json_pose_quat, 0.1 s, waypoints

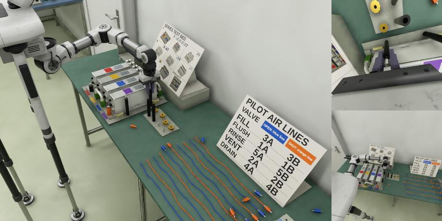R 689 -284 115, 0 0 -100, -100 -2 0, 17. Base. Camera 53 -1466 1082, 41 65 -64, 85 -53 1
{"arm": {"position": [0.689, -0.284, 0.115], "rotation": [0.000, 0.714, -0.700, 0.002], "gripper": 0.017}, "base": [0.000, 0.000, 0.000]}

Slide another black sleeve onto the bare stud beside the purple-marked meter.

{"arm": {"rotation": [-0.001, 0.714, -0.700, 0.000], "gripper": 0.034}}
